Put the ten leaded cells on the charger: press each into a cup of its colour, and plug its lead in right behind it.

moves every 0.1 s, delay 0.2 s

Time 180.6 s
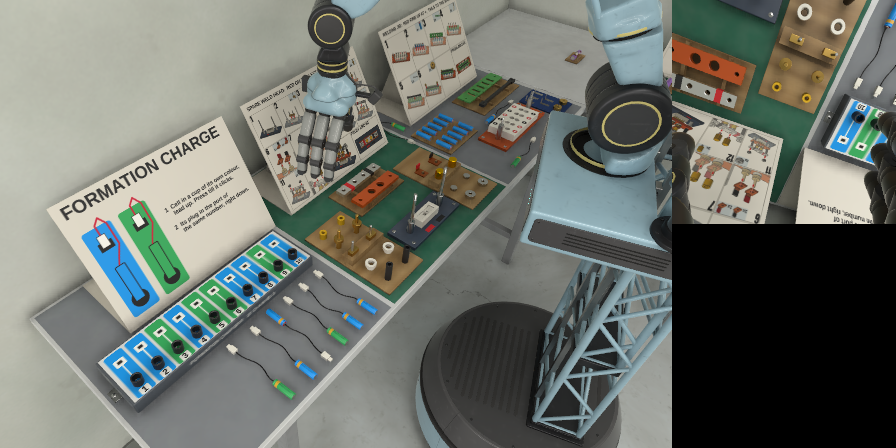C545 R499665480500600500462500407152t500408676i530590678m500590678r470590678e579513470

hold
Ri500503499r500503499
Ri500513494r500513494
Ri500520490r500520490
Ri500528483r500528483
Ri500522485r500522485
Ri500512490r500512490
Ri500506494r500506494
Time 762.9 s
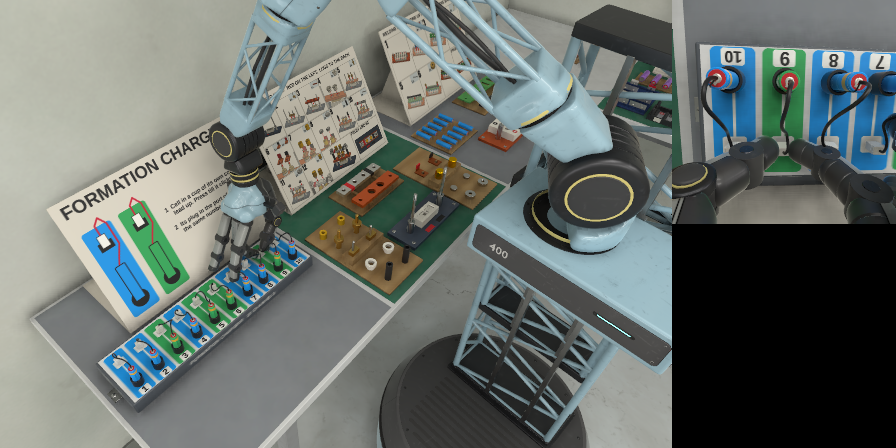C545 R458714448507598484433493426007t500483676i530595676m500514679r470605672e507547433

Ri500504498m500493497r500506496
Rt500504498i500506497r500507495
Rt500504499i500508496m500494498r500508494
Rt500503499i500509495m500495498r500508494
R501499499i500510494r500509493
Rt500503499i500510494m500496499r500511492
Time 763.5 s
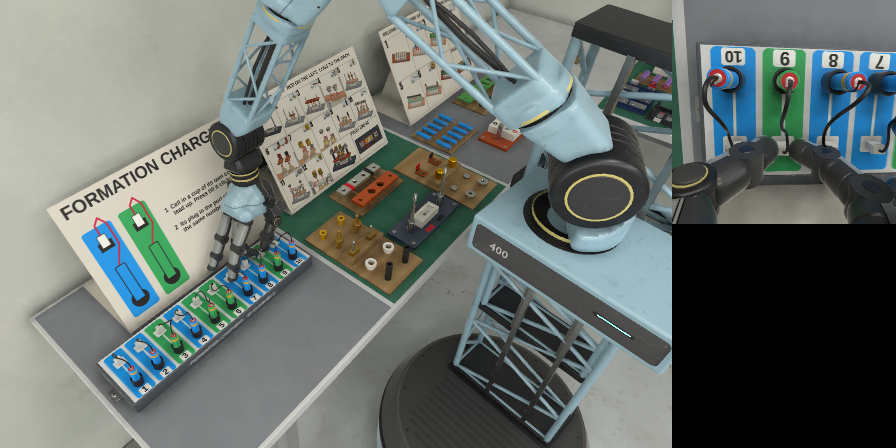C545 R458714448507598484433493426008t500483676i530602673m500514679r470607671e507547433

Rt500502499i500509494r500510492
R500499500i500507495m500497499r500509493
Ri500506496r500507494
R500499500i500505496
R500498500i500504497r500506495
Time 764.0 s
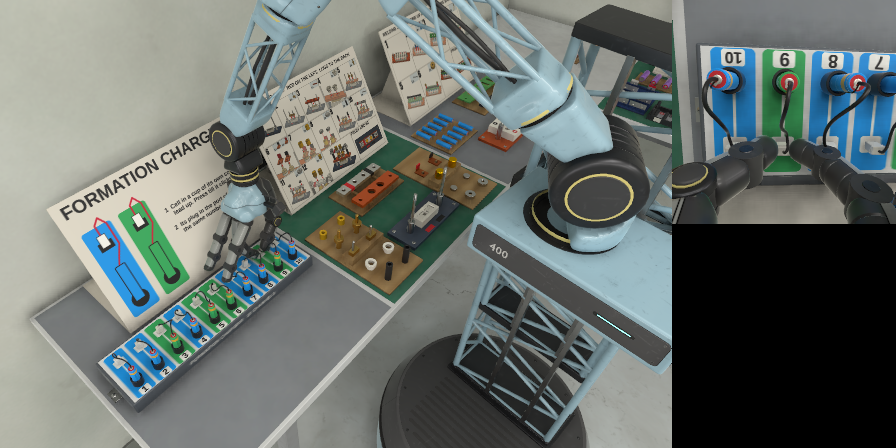C545 R458713448507598484433493426009t500482676i530615664m500515679r470616665e508547433

Ri500503497
Rr500505495
Ri500506495
hold
hold
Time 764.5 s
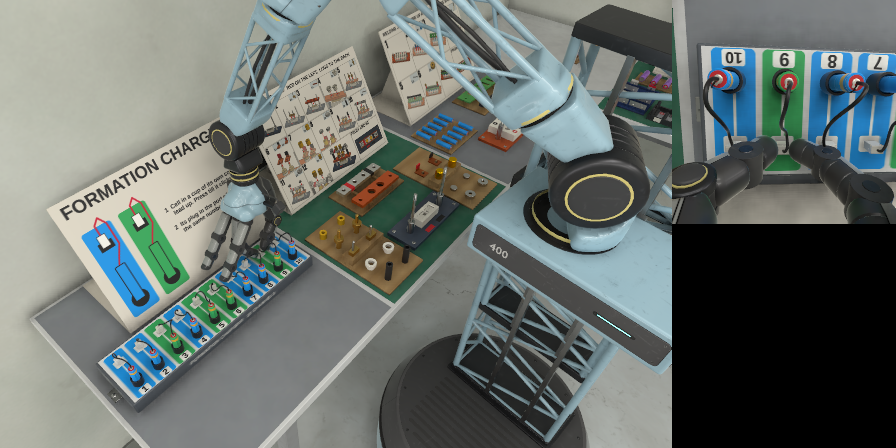C545 R458713448507598484433493426009t500482676i530618663m500514679r470619662e508546433

Rt500501500m500498499r500503497
Rt500499500i500501498m500500499r500503497
Rt500497500i500502498m500503499r500503497
Rm500504499r500505496
Rt500497499i500505496m500504499
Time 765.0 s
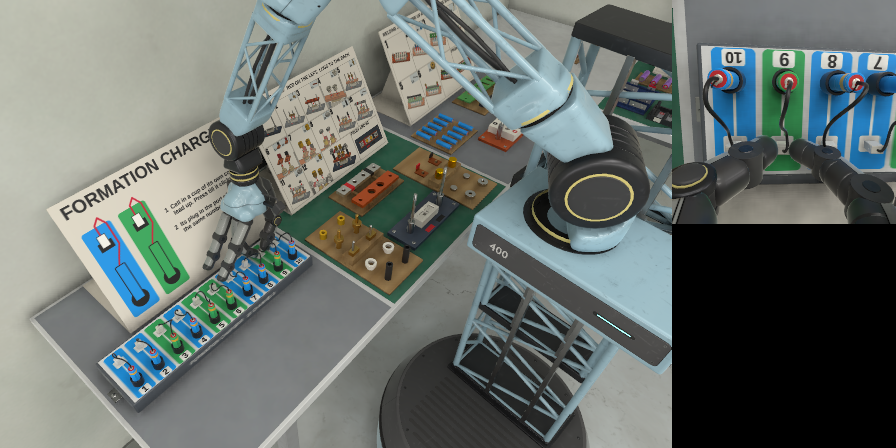C545 R458713448507598484433493426010t500482676i530622659m500515679r470616665e508546433

Rm500503500r500505496
Ri500502498r500505496
Rr500505496
hold
Rr500503497
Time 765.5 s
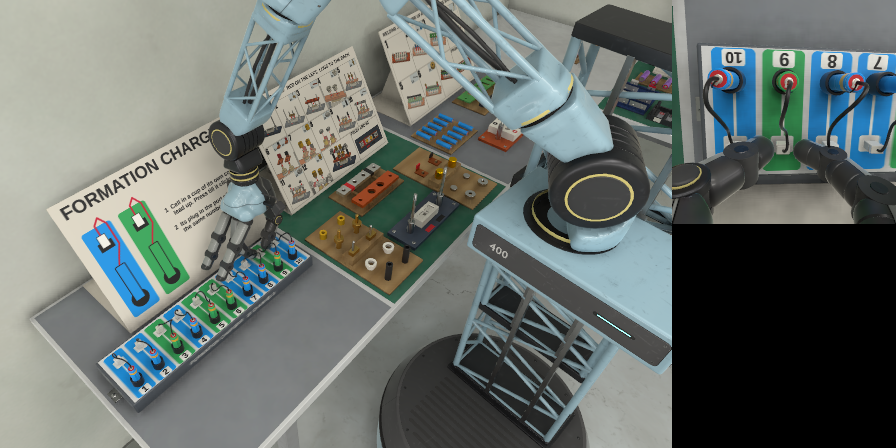C545 R458713448507598484433493426017t500479676i530625657m500519678r470621661e508546433

hold
hold
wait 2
R500499501
R499498502
R497496503
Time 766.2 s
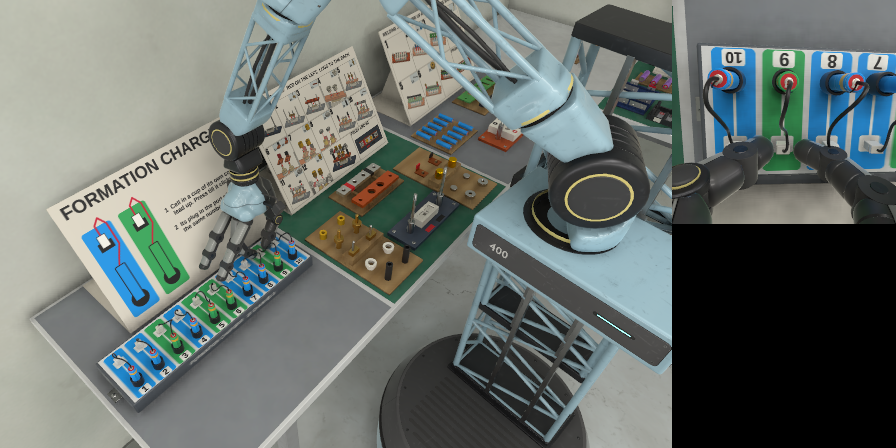C545 R458713448507598484433493426017t500479675i530624657m500519678r470625657e508546433

R495495503
R494494502
R494495501
R492495499
R491496497
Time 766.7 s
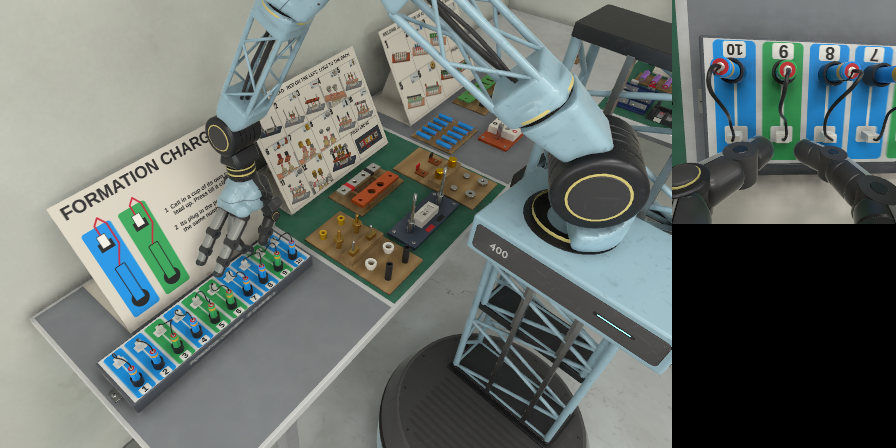C545 R455711449507598484433493426017t500478675i530624657m500519678r470625657e508546433

R490497494
R491499492
R492500490
R493500489
R495502490
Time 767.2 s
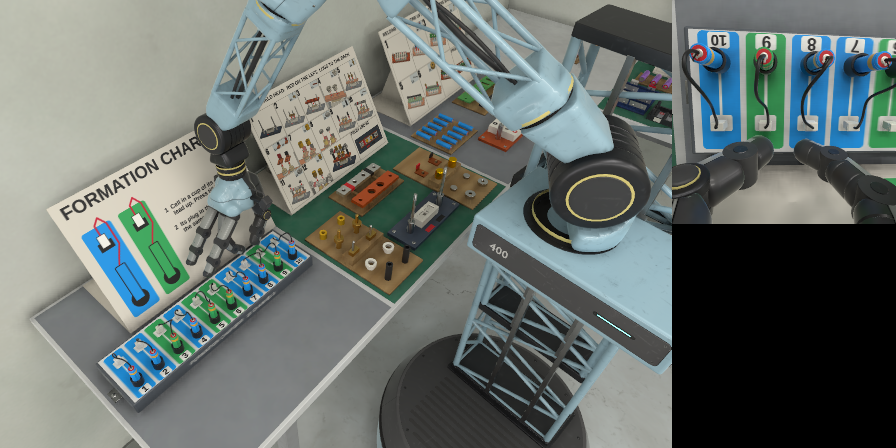C545 R451709447507598484433493426017t500478675i530624657m500519678r470625657e507547430

R497503492
R499505493
R501505493
R503505494
R503504495
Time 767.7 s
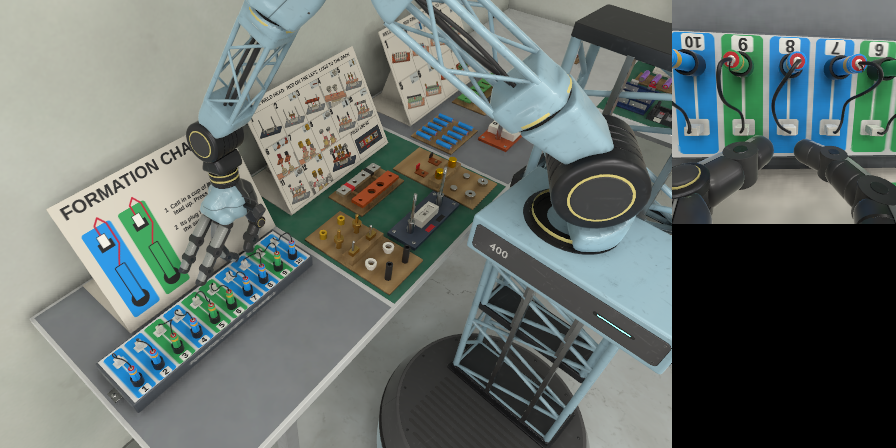C545 R449711442507598484433493426017t500478675i530624657m500519678r470625657e505548428

R503504496
R503503497
R503502498
R502500498
hold
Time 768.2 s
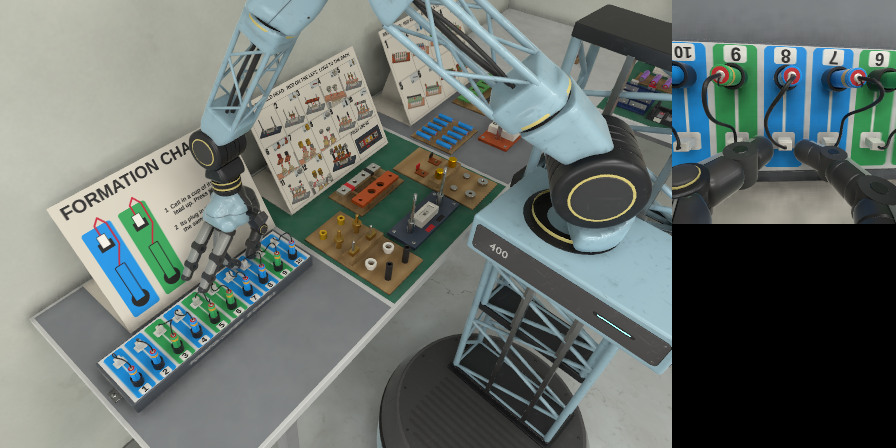C545 R450713440507598484433493426017t500478675i530624657m500519678r470625657e505548428

R501500499
hold
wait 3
R499500500t500503500m500497500
R498501500t500504500m500496500
Rm500495500
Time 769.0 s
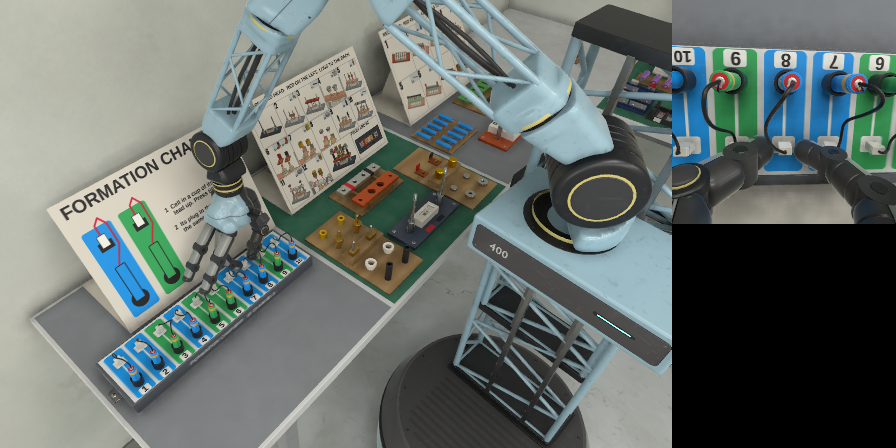C545 R451713439507598484433493426017t500479675i530624657m500519678r470625657e505548428

Rt500504500m500495500
Rt500504500m500495500
Rt500500501m500499499
Rt500506497i500497503m500490495r500497503
Rt500512494i500493506m500480490r500493506
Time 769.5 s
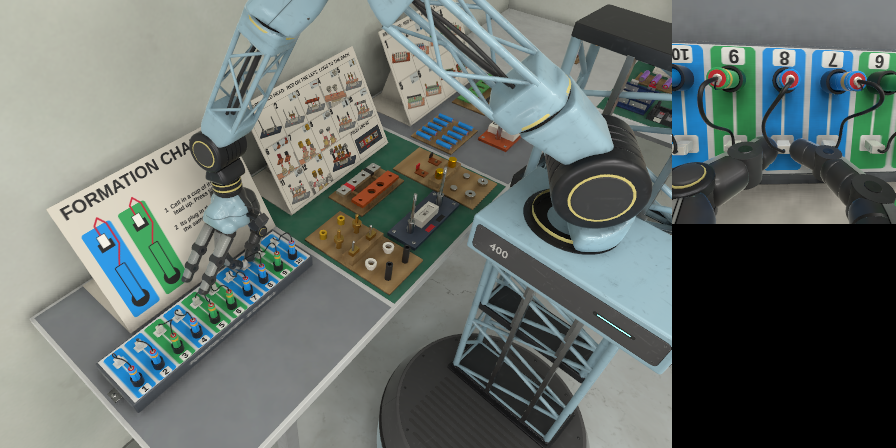C545 R450713439507598484433493426009t500483676i530624657m500515679r470625657e505548428

Rt500516492i500493506m500475488
Ri500492506r500492506
Ri500492506r500492506
Ri500492506r500492506
Ri500492505r500492505
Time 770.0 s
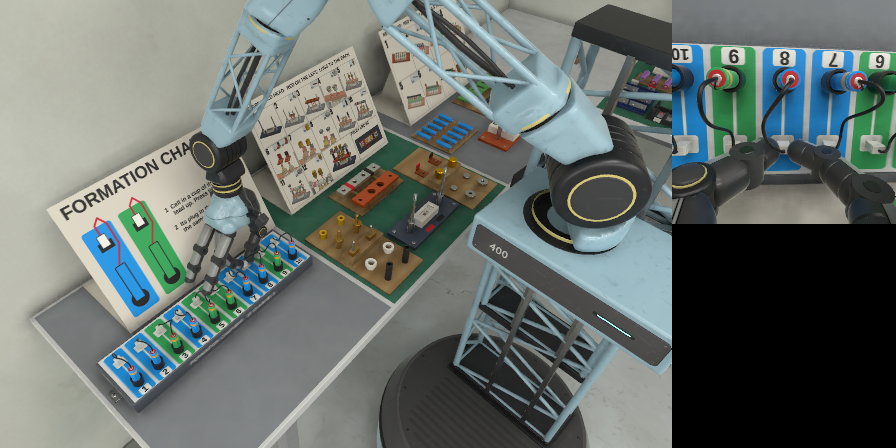C545 R450713439507598484433493426006t500484675i530616664m500513677r470616664e505549428

R500501500i500492505r500492505
R500502500i500493504r500492505
R500503500i500492505r500492505
R500504500i500493504r500493504
R500505499
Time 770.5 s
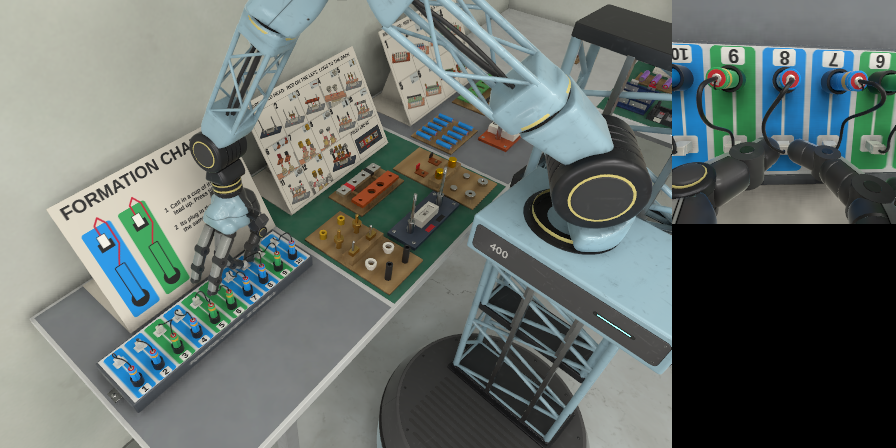C545 R450714440507598484433493426006t500484675i530605671m500513677r470604672e504549428

R501506499
hold
Ri500498501r500498501
hold
hold
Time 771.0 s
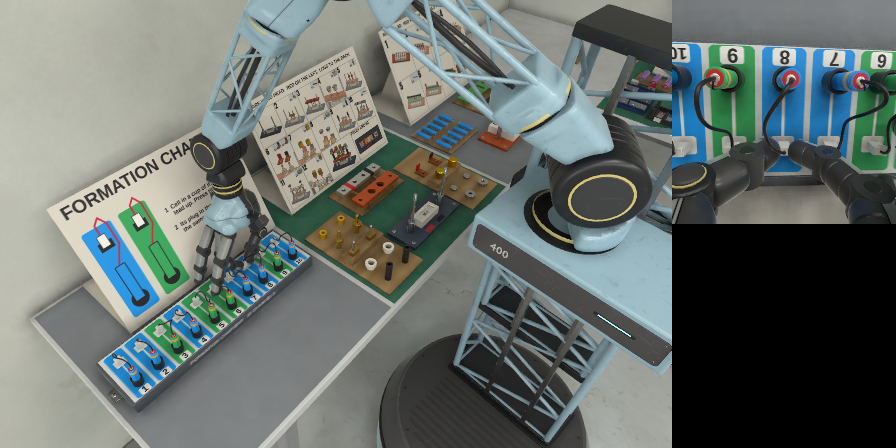C545 R450714439507598484433493426005t500485674i530600675m500513677r470599675e504549428

R500503499
R500501499
R500500499
R500499500
R500498500
R500498500
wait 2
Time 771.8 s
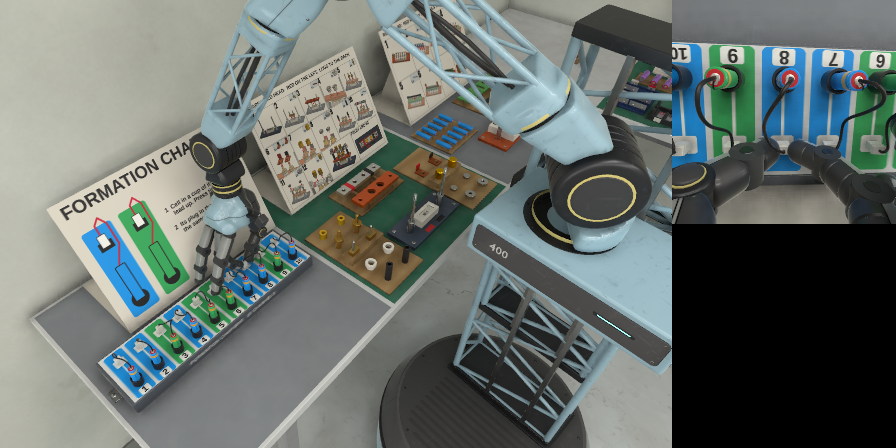C545 R450714439507598484433493426006t500484674i530599675m500513677r470597676e504549428

Rt500513495i500501499m500478490r500502499
Rt500506498i500512493m500489495r500513493
Rt500498501i500521487m500501500r500517490
Rt500495501i500521485m500506501r500522484
Rt500495501m500506501r500515488
Rt500496501i500509493m500505501
Rt500498500m500502500r500506495
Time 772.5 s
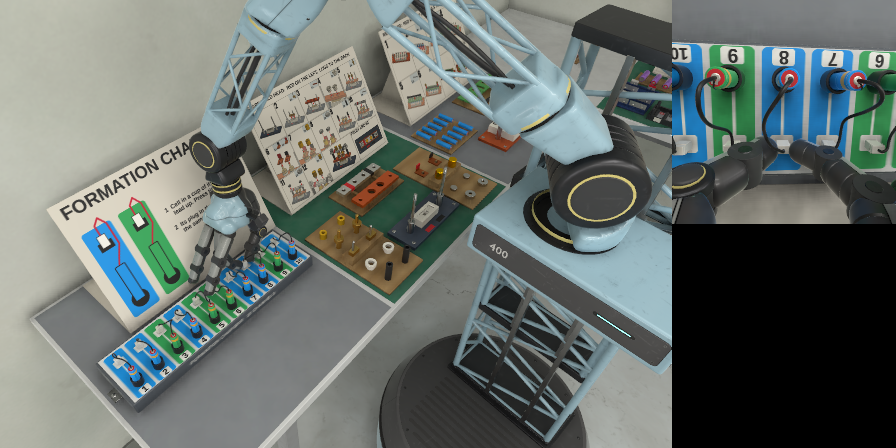C545 R450713439507598484433493426012t500481676i530618662m500516678r470617664e505549428

hold
Rm500499500
hold
hold
Rt500501500
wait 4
R500499500
R499498501
R498496502
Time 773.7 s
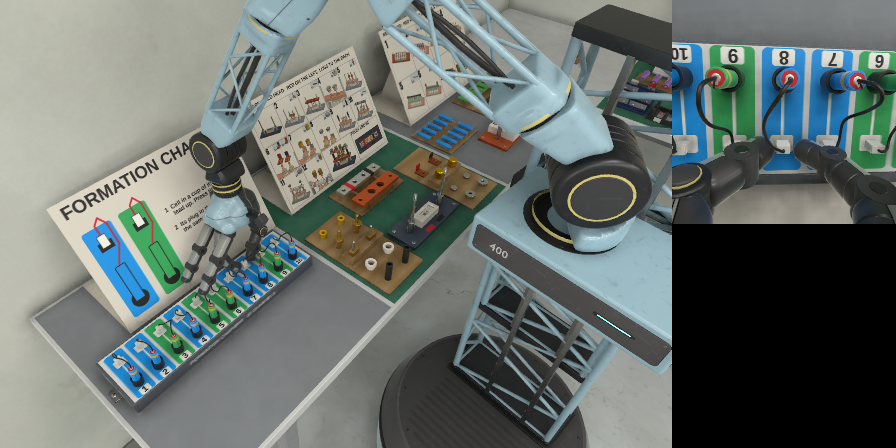C545 R450714439507598484433493426016t500479676i530625657m500519678r470625657e505549428

R496494502
R494493503
R493493503
R492495501
R492496498
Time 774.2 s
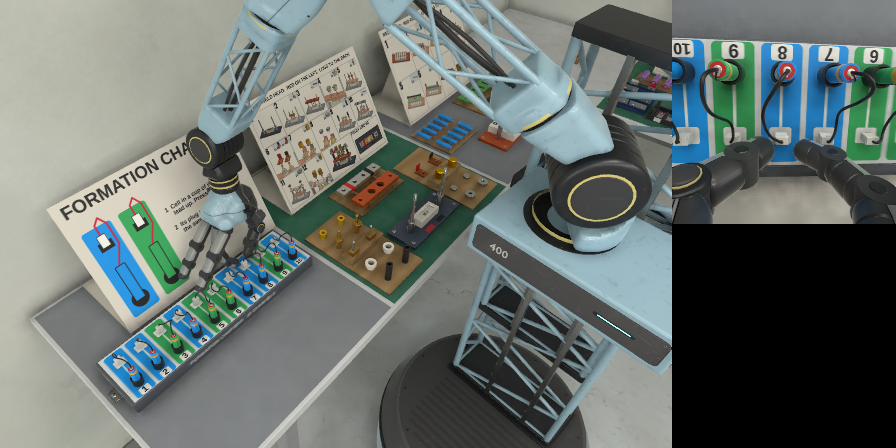C545 R448711441507598484433493426016t500479676i530625657m500519678r470625657e505548428

R491498494
R490499492
R491500490
R492501490
R494502490
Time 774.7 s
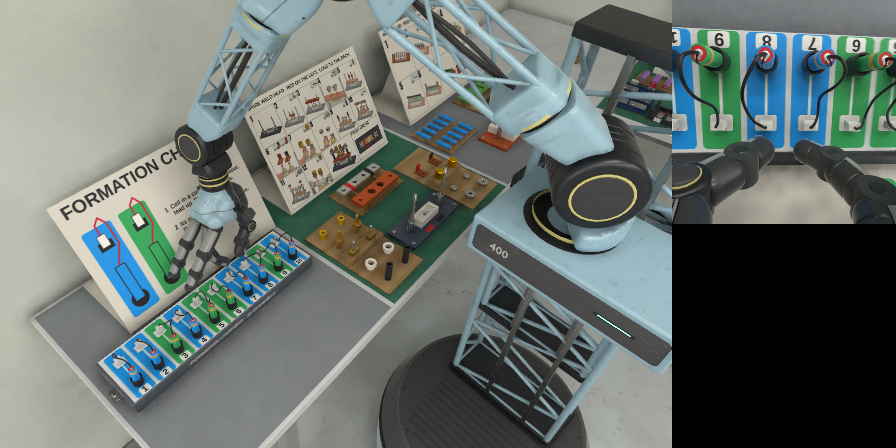C545 R443709438507598484433493426016t500479676i530625657m500519678r470625657e504549425

R496503491
R499504493
R502504494
R503504494
R503504495
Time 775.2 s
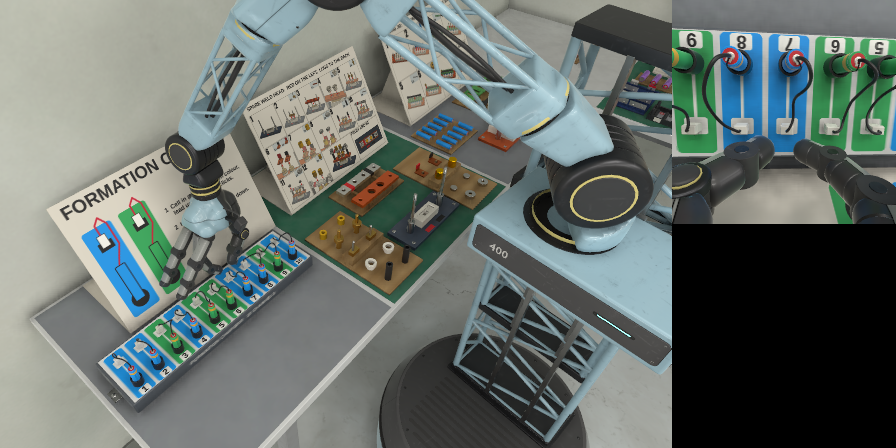C545 R441711434507598484433493426016t500479676i530625657m500519678r470625657e502550423

R503503496
R503502496
R503502497
R502502498
R501501499
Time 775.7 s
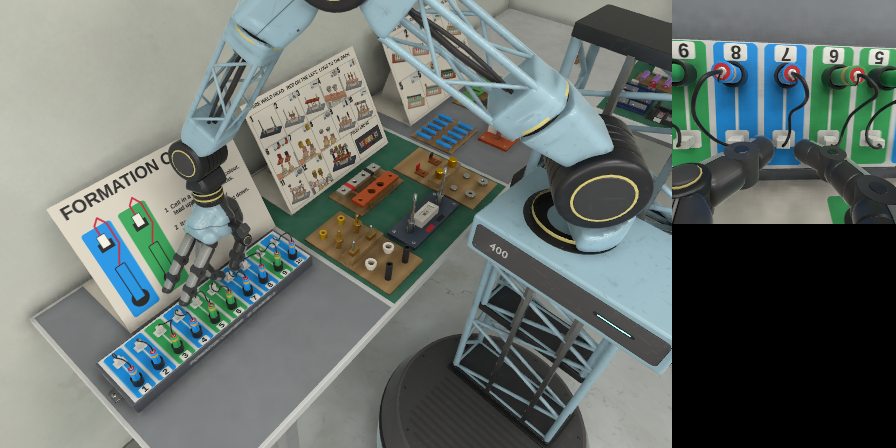C545 R442713431507598484433493426016t500479676i530625657m500519678r470625657e502551422

hold
hold
R500500499t500503500m500496500
R501501498t500505500m500494500
hold
R500500499t500505500m500494500
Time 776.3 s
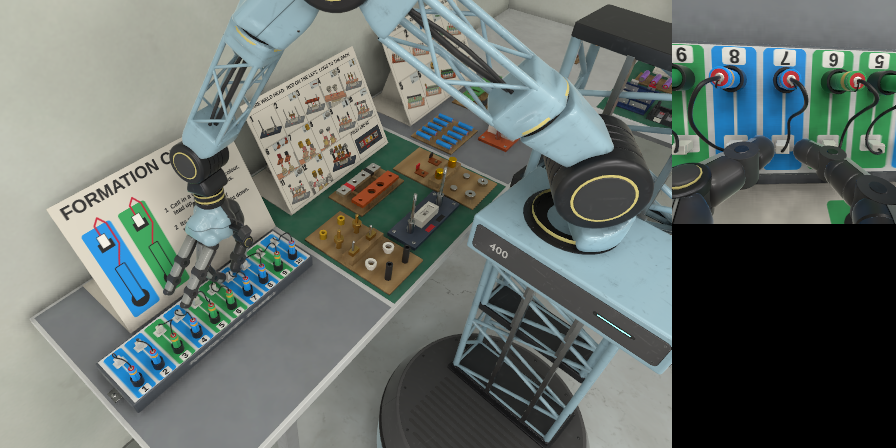C545 R443713431507598484433493426013t500480676i530625657m500517678r470625657e502551422

Rt500503499i500499501m500494498r500499501
Rt500508496i500495504m500484493r500496504
Rt500514493i500493506m500476487r500493506
Rt500516492i500493506m500474486r500492507
Rt500517493i500492506m500474487r500490508
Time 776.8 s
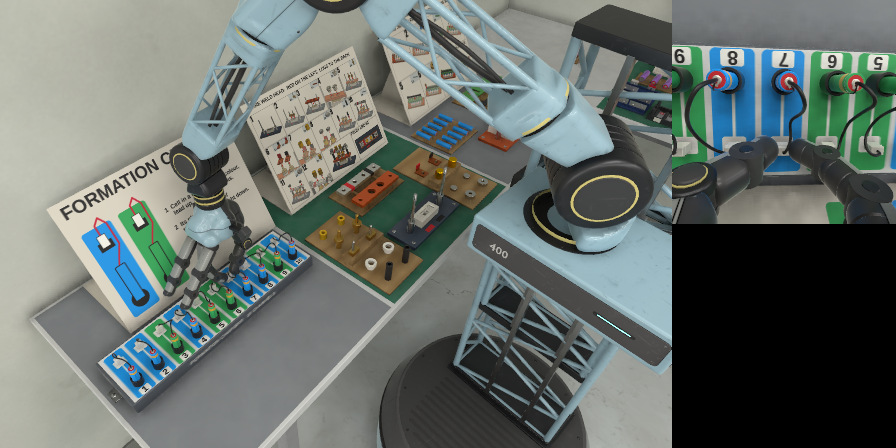C545 R443713430507598484433493426007t500483676i530622659m500513678r470623658e502551422

Ri500492506r500492506
Ri500492506
Ri500492505r500496503
Ri500492505r500497502
R501501500i500493504
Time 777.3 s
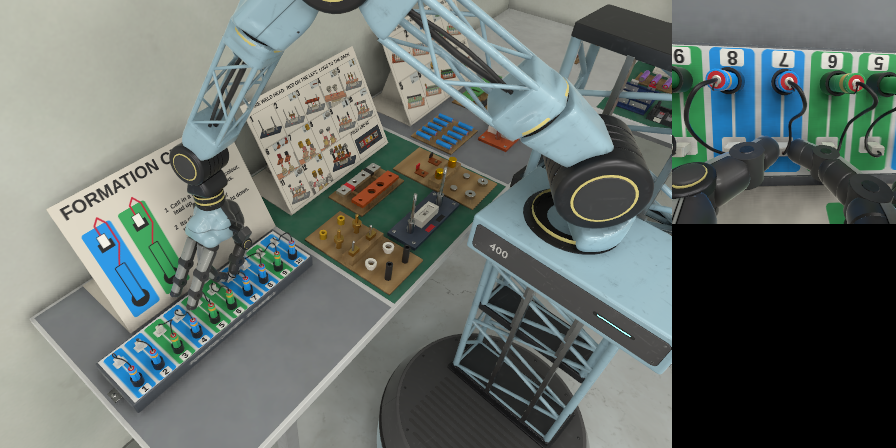C545 R443714430507598484433493426006t500484675i530611668m500513678r470610669e502551422

R501502500i500493504
R501503501
R500504501i500495502r500499500
R500506500
R501506500i500497501r500498501e497504496
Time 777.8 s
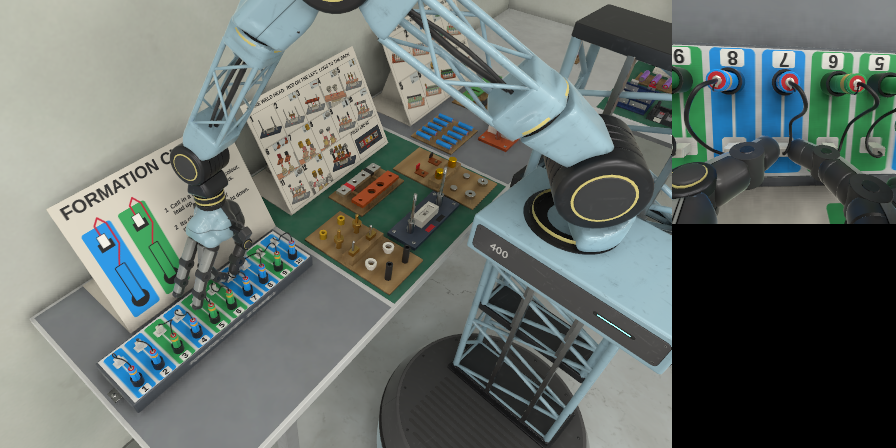C545 R443714430507598484433493426005t500484675i530601674m500513678r470608670e502551422

R501506500i500496502r500495503e497504496
Re497503499
hold
hold
R500504500
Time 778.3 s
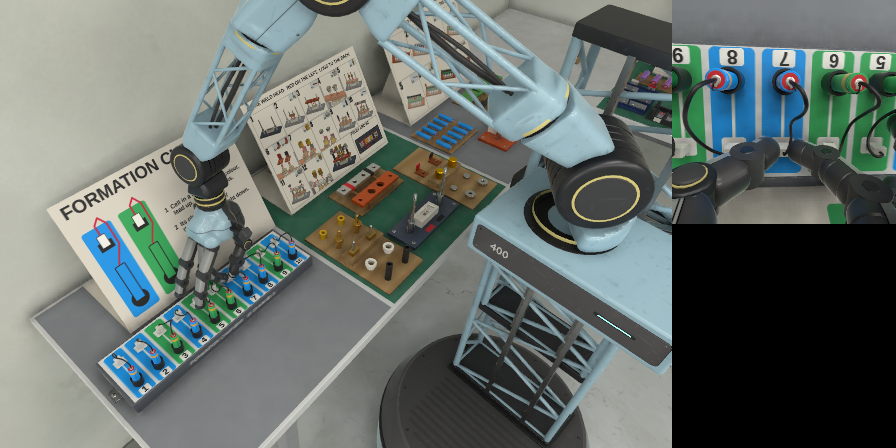C545 R443714430507598484433493426005t500484675i530595676m500513678r470603673e501551421

R500502500
R500500500
R500499500
R501499501
R501498501
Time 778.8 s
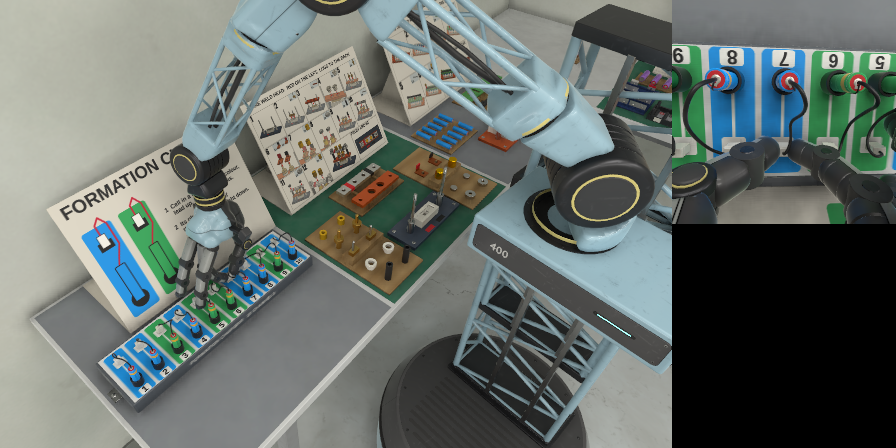C545 R443714430507598484433493426005t500484675i530594677m500513678r470602674e501551421

hold
hold
hold
R500498500
hold
hold
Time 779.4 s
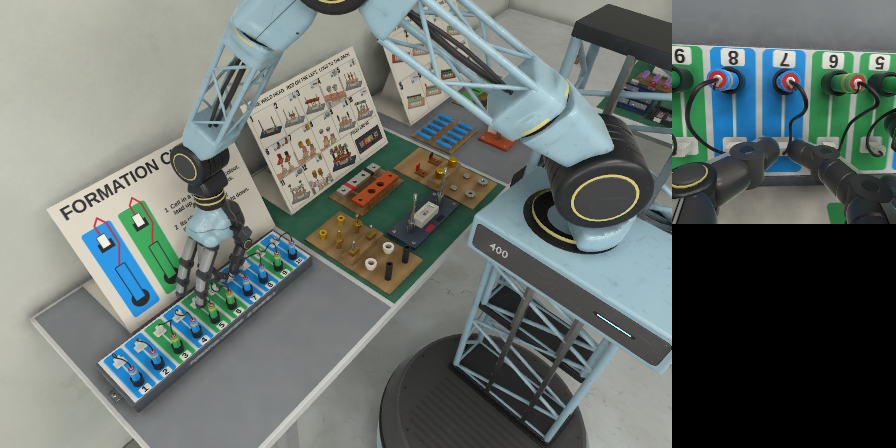C545 R443714431507598484433493426006t500484675i530594677m500513678r470602674e502551421

Rt500512495m500480491r500499500
Rt500504498m500493497
R500499500t500499500m500501500r500501500
hold
Rt500499500
Rm500500499
Rt500497500m500502500r500499500
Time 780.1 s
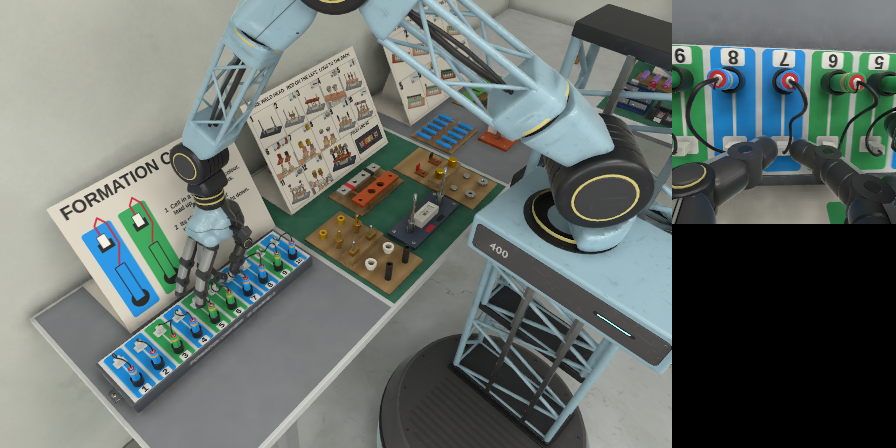C545 R443713431507598484433493426010t500482676i530594677m500515678r470603674e502551421

Rt500496499m500503499
Rt500497500
Rt500499500i500513493m500502500r500510494
Ri500517491r500514491
Ri500517490r500513491
Ri500516489r500509493
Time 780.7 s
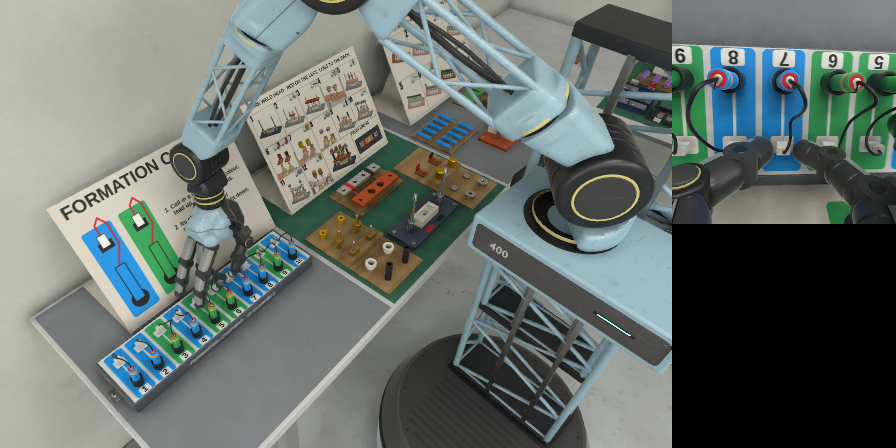C545 R443713431507598484433493426016t500479676i530604672m500518678r470609669e502551421

Ri500514489r500510492
Rr500509493
Ri500506495
hold
Rr500502498
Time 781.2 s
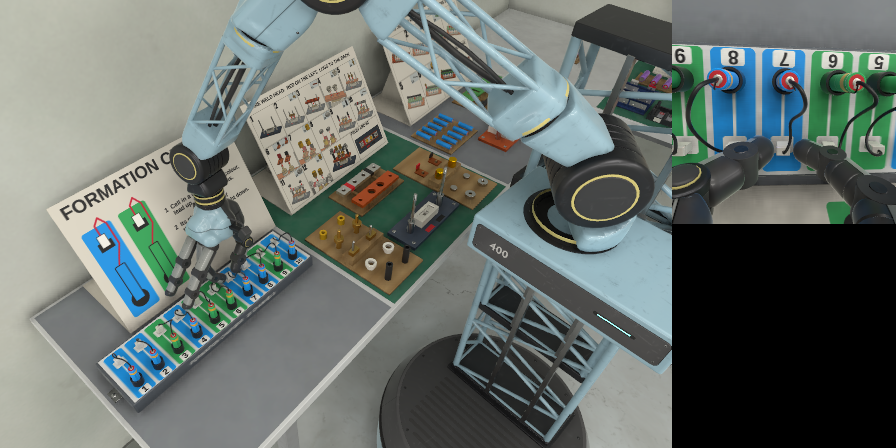C545 R443713431507598484433493426016t500479676i530623658m500518678r470623659e502551421

Ri500501499
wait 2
R500499500
R499498501
R497496502
R496494503
R495493503
R493494502
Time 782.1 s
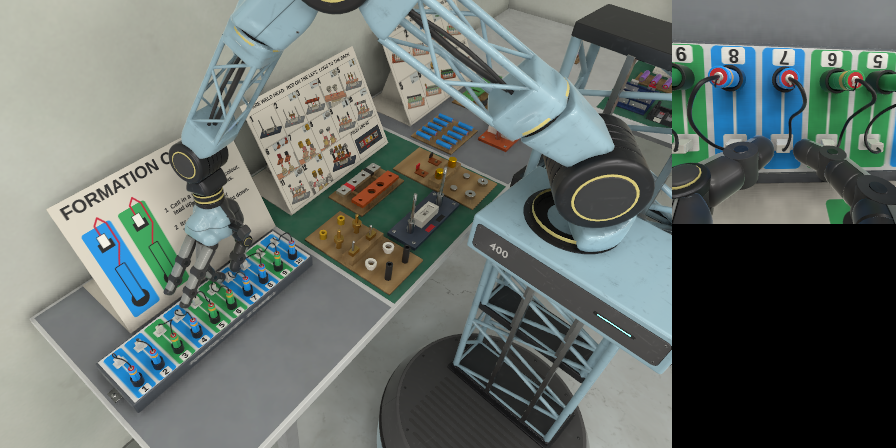C545 R442712431507598484433493426016t500479676i530625657m500518678r470623659e502550421

R492495500
R491496497
R491497494
R490499492
R490500490
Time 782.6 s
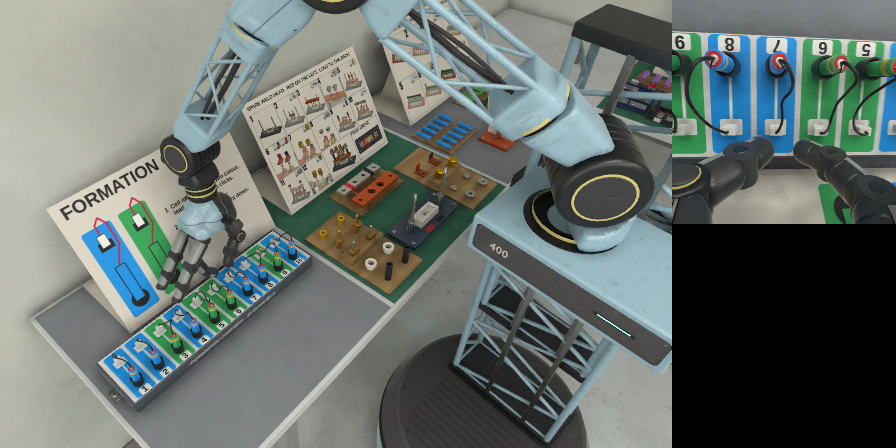C545 R438709431507598484433493426016t500479676i530625657m500518678r470623659e501551420

R491501490
R494502490
R496503491
R499504492
R501504493
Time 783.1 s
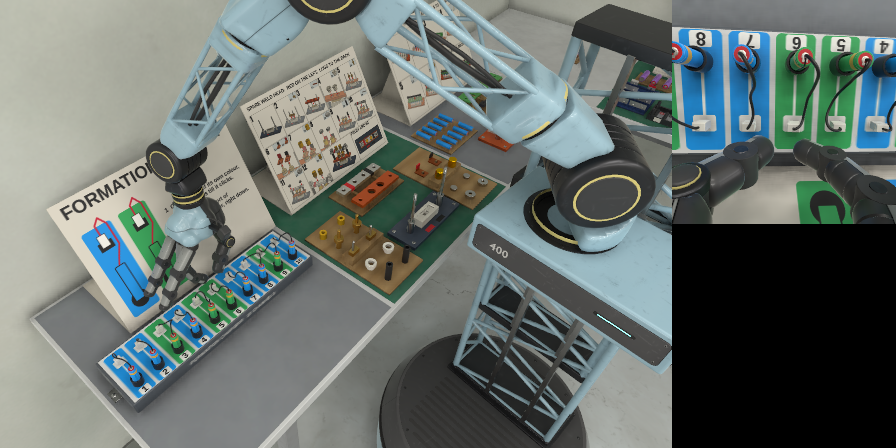C545 R433710426507598484433493426016t500479676i530625657m500518678r470623659e500553417

R503504495
R503504496
R504503496
R504502497
R503501498
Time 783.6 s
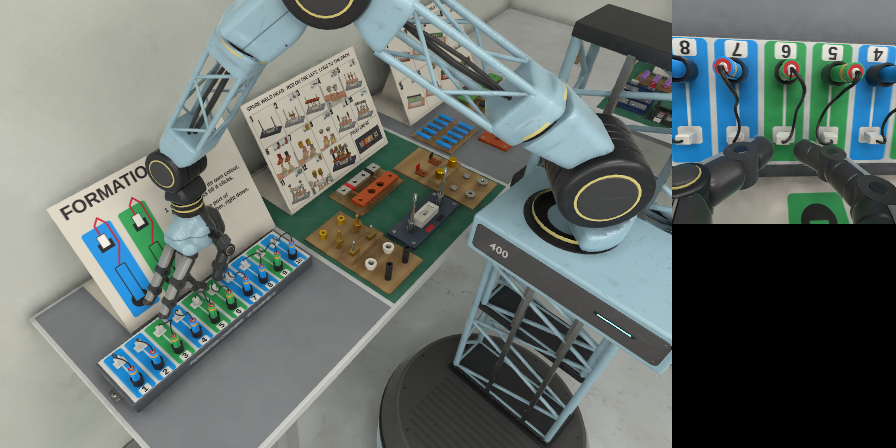C545 R434712423507598484433493426016t500479676i530625657m500518678r470623659e499553416

R502501499
R501501499m500501500
hold
hold
hold
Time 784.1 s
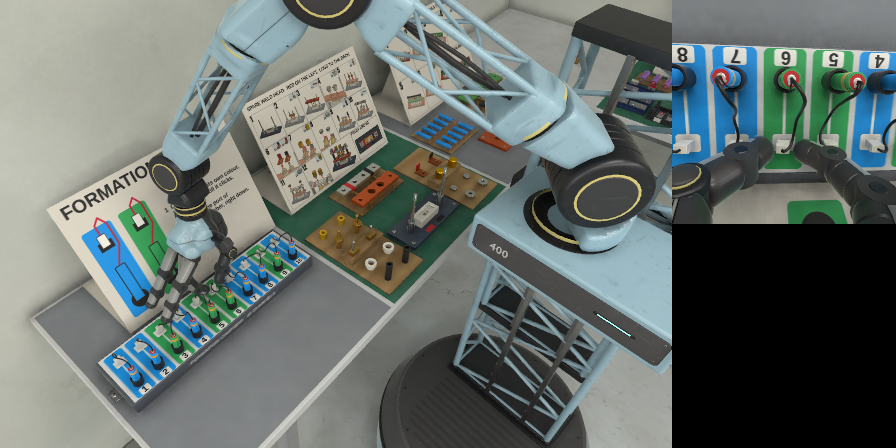C545 R435713422507598484433493426016t500479676i530625657m500519678r470623659e499553416

hold
hold
R501501500
hold
hold
hold
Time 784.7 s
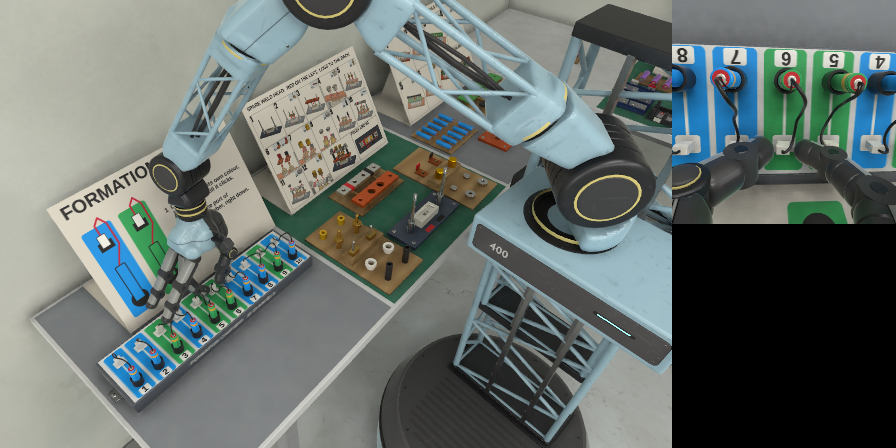C545 R436713422507598484433493426017t500479676i530625657m500519678r470623659e499553416

R499501499t500503500m500497500r500502498
R499501498t500504500m500495500
Rt500504500m500495500
R500500499t500504500m500495500
Rt500499500m500494500
hold
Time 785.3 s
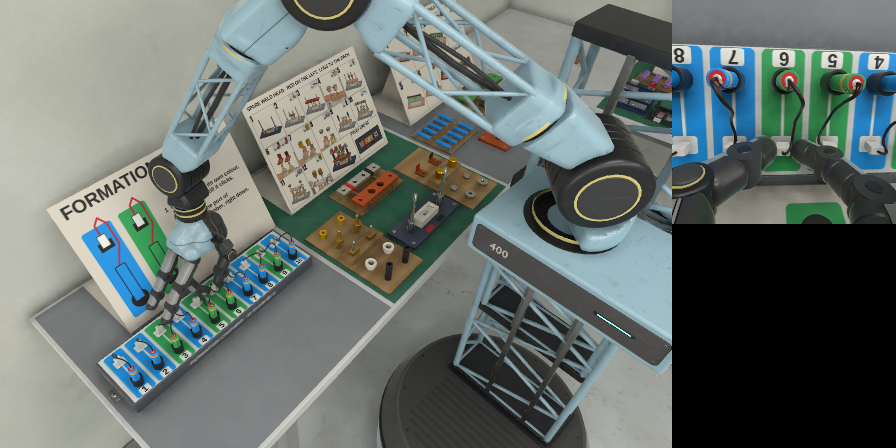C545 R435713422507598484433493426010t500482676i530625657m500516679r470622659e499554416

Rt500504499i500499501m500494497
Rt500512496i500494505m500485493r500499500
Rt500518493i500493506m500476488r500496504
Rt500518493i500492506m500474487r500493506
Ri500492506r500493505
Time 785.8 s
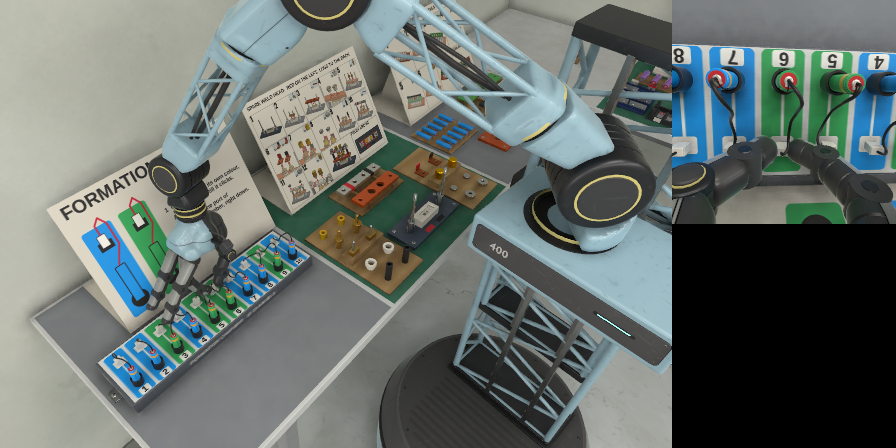C545 R435714422507598484433493426006t500483676i530621660m500513678r470618663e499554416

Rt500517493i500492506r500493505
Ri500492505r500493505
Ri500492505r500493505
Ri500492505
Ri500492505r500498501
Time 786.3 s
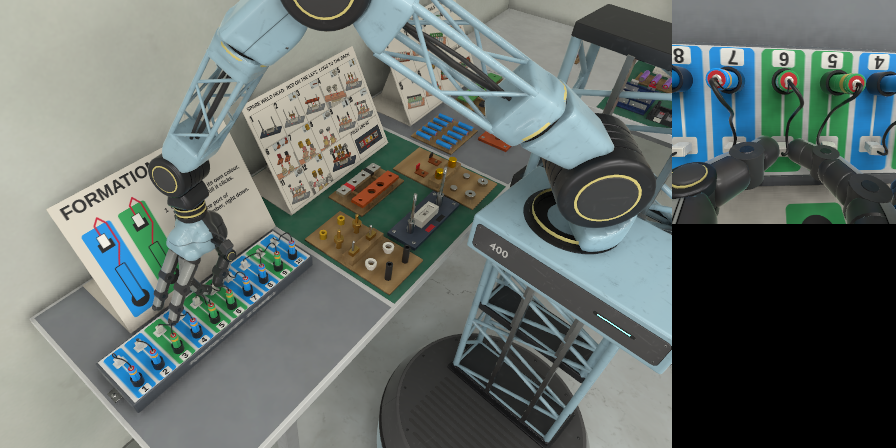C545 R435714422507598484433493426006t500484675i530609668m500513678r470609670e499554416

Ri500492505r500501499
Ri500492504
Ri500491504r500498501
hold
Ri500496502r500496502
